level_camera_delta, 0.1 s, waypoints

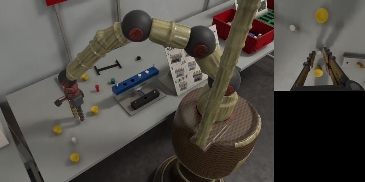R -313 972 745, 0 100 0, -68 0 74, 30. Base. Camera 1018, -1 72 69, 100 1 0

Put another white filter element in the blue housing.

R500505500500500501500 B500501500
